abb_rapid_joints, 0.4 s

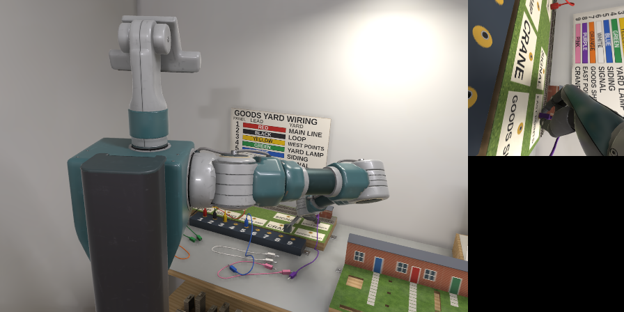R joints 76 68 -111 89 0 -33 49, 613 -452 48, 37 -62 -69, 89 46 7, 1, tips 12 36 124, 16 59 127, 7 45 63, -10 44 56, -22 42 51. Torso joints 727. Camera -616 -199 675, 95 4 -30, 5 -100 2
MoveAbsJ [76.3,67.9,-111.0,88.7,-0.3,-32.5,48.9], vmax, fine, tool0;
g_MoveTo 1.0;
Set_thumb [11.6,36.2,123.9];
Set_index [16.4,59.3,126.7];
Set_middle [6.8,45.0,62.9];
Set_ring [-10.0,43.5,55.9];
Set_little [-21.9,41.8,50.8];
Set_torso [727.4];

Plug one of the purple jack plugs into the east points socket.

MoveAbsJ [76.2,68.0,-111.2,88.8,-0.2,-32.6,48.8], vmax, fine, tool0;
g_MoveTo 7.1;
Set_thumb [12.5,29.7,123.8];
Set_index [15.8,64.7,125.3];
Set_middle [6.8,44.0,64.5];
Set_ring [-10.1,42.6,57.3];
Set_little [-21.6,41.3,52.4];
